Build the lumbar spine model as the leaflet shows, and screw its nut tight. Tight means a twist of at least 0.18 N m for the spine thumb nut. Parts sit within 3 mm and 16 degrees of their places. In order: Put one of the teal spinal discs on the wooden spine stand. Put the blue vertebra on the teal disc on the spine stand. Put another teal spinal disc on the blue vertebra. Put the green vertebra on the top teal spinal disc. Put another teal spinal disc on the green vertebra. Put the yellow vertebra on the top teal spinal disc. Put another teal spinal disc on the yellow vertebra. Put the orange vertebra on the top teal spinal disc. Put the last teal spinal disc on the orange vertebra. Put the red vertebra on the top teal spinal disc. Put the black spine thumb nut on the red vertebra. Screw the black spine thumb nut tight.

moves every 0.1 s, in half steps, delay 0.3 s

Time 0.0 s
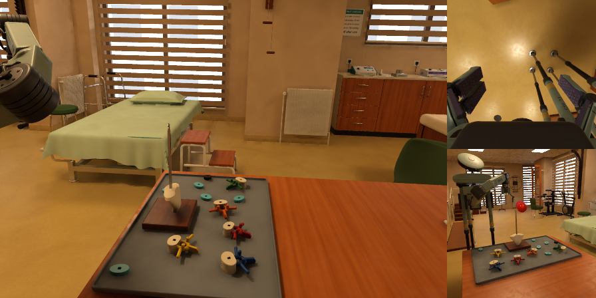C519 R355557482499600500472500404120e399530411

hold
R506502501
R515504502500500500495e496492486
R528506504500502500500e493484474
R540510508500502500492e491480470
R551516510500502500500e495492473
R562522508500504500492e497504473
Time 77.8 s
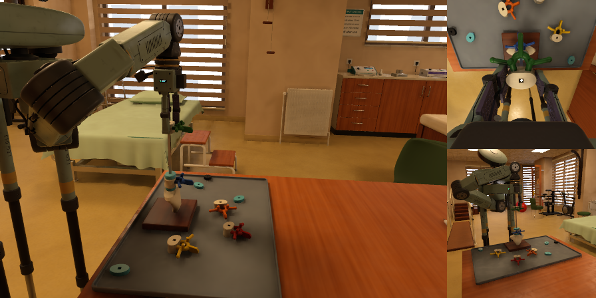C519 R464556456499600499490499400047e435526377

R500520500
R500524500
R500528500
R500530500
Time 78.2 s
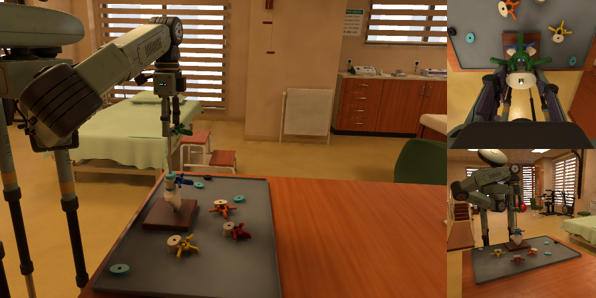C519 R464558456499600500490500400047e435527376

R503532501e497508495
R502528499e485492495
R502526499e478482495
R502526499e483488496
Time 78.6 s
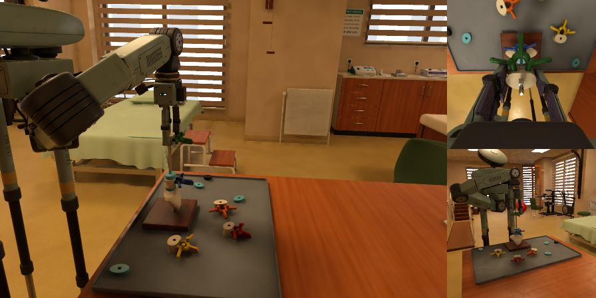C519 R464565456499600500490499400047e436530375

R502524499e495502496
R503522501e501508497
R501518502e502506499
R500514500
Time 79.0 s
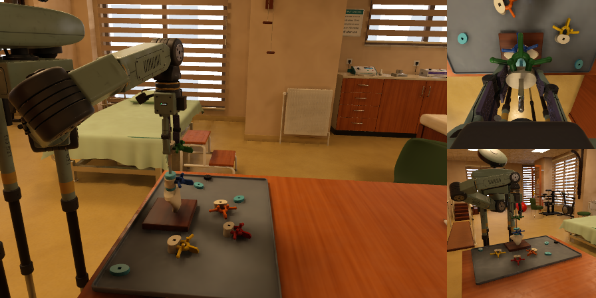C519 R464571456499600499490499400047e432528374

R500510500
R500506500
hold
hold
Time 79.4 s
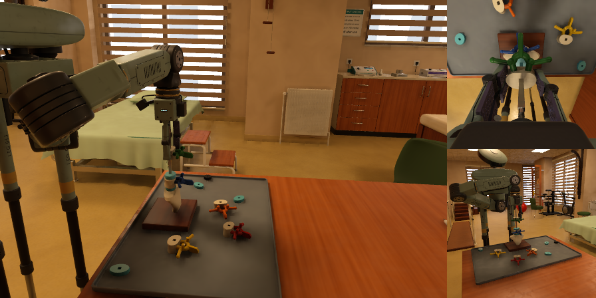C519 R464575456499600500490499400047e432530373

R500500500500500500514
R500500500500500500511
hold
hold
hold
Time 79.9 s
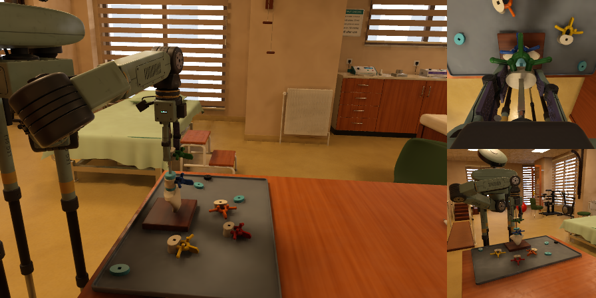C519 R464575456500600500490500400047e432530373

hold
R508496502
R520490502
R529486501500502500500
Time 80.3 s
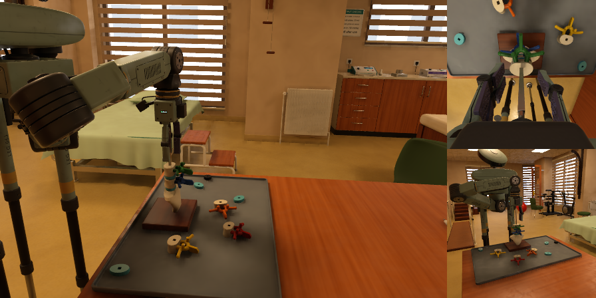C519 R464575456500600500490500400058e432530373

R536482501500506500500
R545478507500508500500
R552476515500512500500
R551480532500520500500
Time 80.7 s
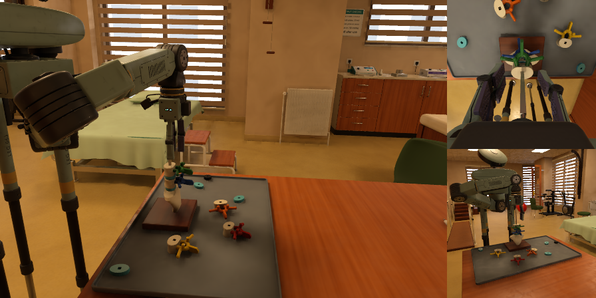C519 R468573456499600500490500401058e434529374

R544484548500528500497
R533490560499530498500
R524496565499530498497e551492551
R518502571501530497500e553502552
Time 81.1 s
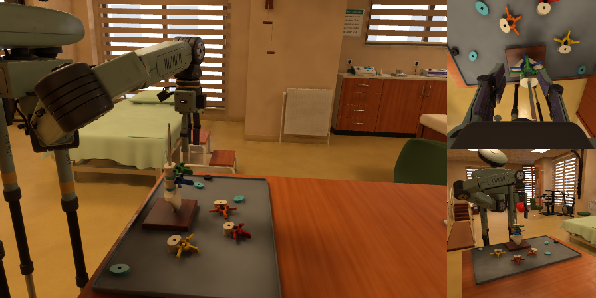C519 R478568460499600500479500402058e440525380

R513512574502530499500e546494554
R505518572500528500500e547506553
R497524570500528500495e548518550
R495530567502524499500
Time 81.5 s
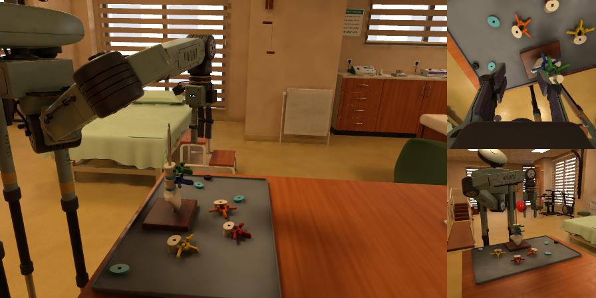C519 R484567474499600500458499409054e451522392

R493534568501524497496e535510549
R489534566502522499500e533512550
R490536563502522499500e534520547
R490544556500520500500e530522545
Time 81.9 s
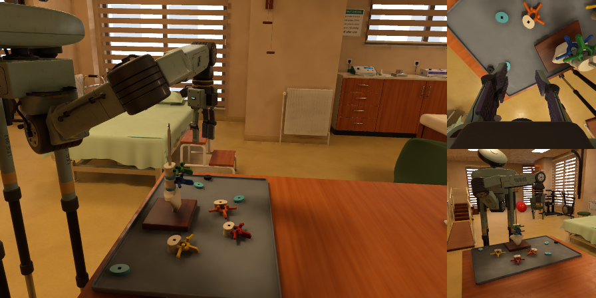C519 R484573490498600500440499420049e461523404

R489552550500516500500
R491562539502512499500
R495568526502508499497
R499566513
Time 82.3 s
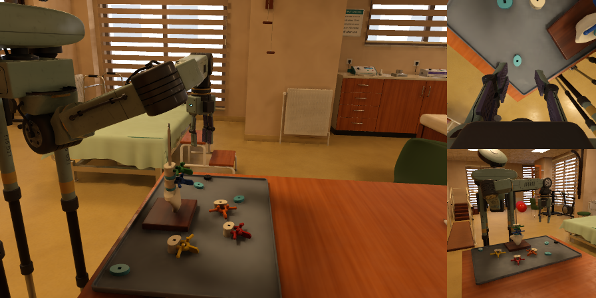C519 R482581503499600499427499431047e468527415

R499556503
R498548501
R499540503
R499530503
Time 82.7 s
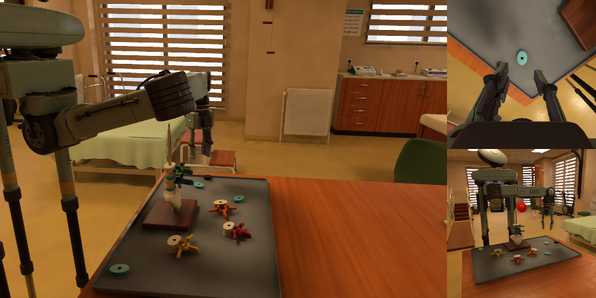C519 R481595510499600499423499436044e472532420

R500522500
R499510498
hold
hold
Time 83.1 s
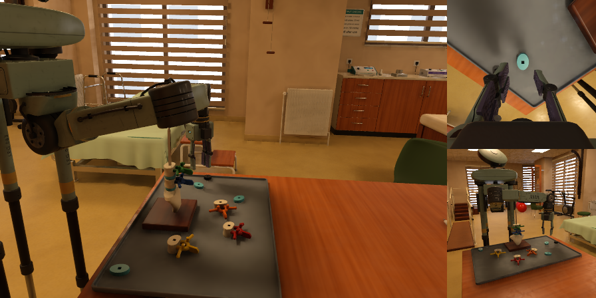C519 R481604510499600500423499436044e473536421

hold
R500506500500502500500
R498512501
R497520499
R497526499
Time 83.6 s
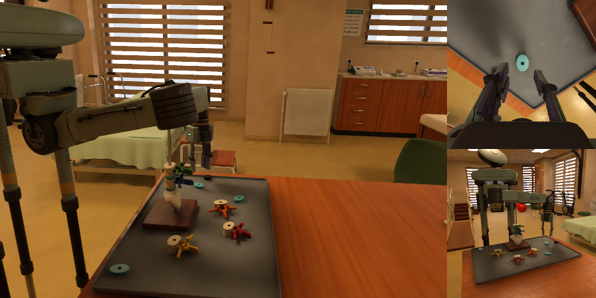C519 R480606510499600500423499436044e473537420

R500532500
R500536500
R497536499
R497534499
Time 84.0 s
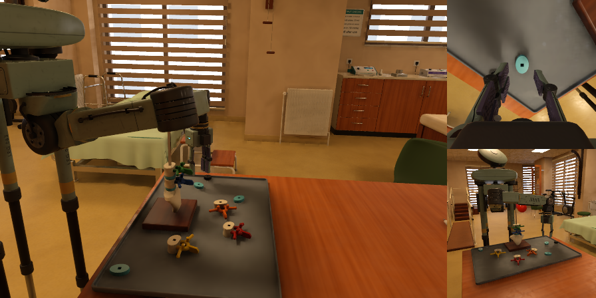C519 R480610510499600500422499437044e474538421

R500528500
R500522500
R499516498
R499512498
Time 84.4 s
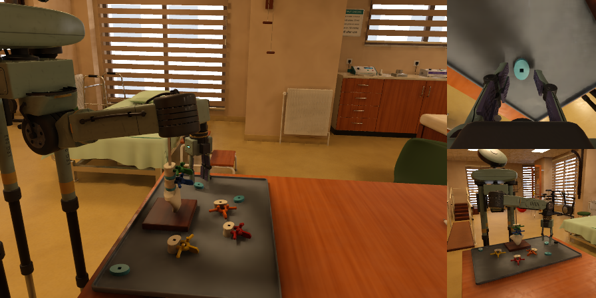C519 R480618510499600500423499437044e475542421

R499508498
hold
R500500500
hold
